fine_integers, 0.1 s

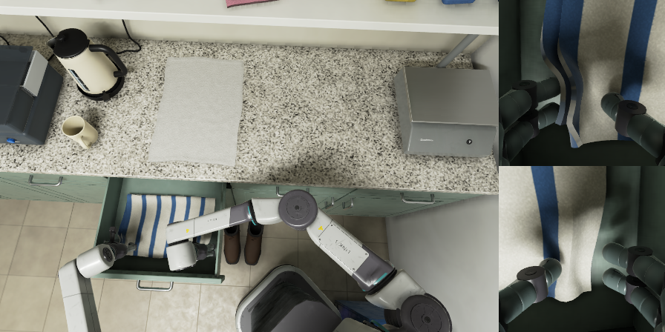R 539 39 771, 0 -15 -99, -70 -70 10, 32, tips 0 -25 145, 12 24 147, -12 24 147. L 753 253 770, 23 -6 -97, -70 -70 -12, 30, tips 0 24 145, 12 -23 146, -12 -23 146. Camera 414 -78 1854, 22 -21 -95, -67 -74 1
53860,3916,77069,27758,-11422,925,3196,0,-2491,14547,1151,2400,14670,-1151,2430,14699,75290,25316,76961,-28423,12056,-3756,3028,0,2406,14513,1152,-2320,14648,-1151,-2344,14643

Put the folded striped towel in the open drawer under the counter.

53875,3908,79615,27757,-11433,929,3223,0,-2486,14552,1151,2403,14626,-1151,2419,14705,75335,25395,79553,-28428,12050,-3771,3104,0,2470,14528,1151,-2393,14662,-1151,-2427,14603
